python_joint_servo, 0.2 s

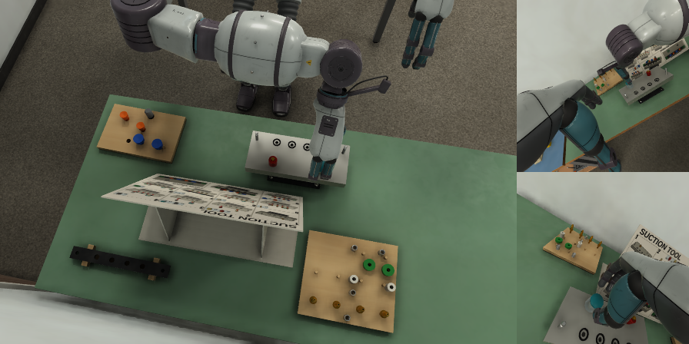R joints 134 -3 -90 84 61 -92 93, 744 298 942, 0 0 -100, 99 -12 0, 47, tips 21 24 153, 34 92 154, 9 92 154. L joints 36 80 47 132 90 -102 36, 481 444 1108, 0 0 -100, -100 0 0, 119, tips 21 14 152, 30 -130 154, 6 -130 154. Torso joints 281. Base. Camera 1112 233 1772, -35 -10 -93, -19 98 -3
right.servo_j([2.346, -0.055, -1.572, 1.466, 1.071, -1.614, 1.626])
right.gripper.move(0.047)
right.move_thumb(0.021, 0.024, 0.153)
right.move_index(0.034, 0.092, 0.154)
right.move_middle(0.009, 0.092, 0.154)
left.servo_j([0.623, 1.403, 0.819, 2.305, 1.578, -1.777, 0.623])
left.gripper.move(0.119)
left.move_thumb(0.021, 0.014, 0.152)
left.move_index(0.030, -0.130, 0.154)
left.move_middle(0.006, -0.130, 0.154)
torso.move(0.281)
base.move(0.000, 0.000, 0.000)

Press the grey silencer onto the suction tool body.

right.servo_j([2.393, -0.037, -1.553, 1.479, 1.112, -1.627, 1.599])
right.gripper.move(0.044)
right.move_thumb(0.022, 0.027, 0.153)
right.move_index(0.034, 0.089, 0.154)
right.move_middle(0.009, 0.089, 0.154)
left.servo_j([0.630, 1.413, 0.824, 2.301, 1.588, -1.779, 0.625])
torso.move(0.276)
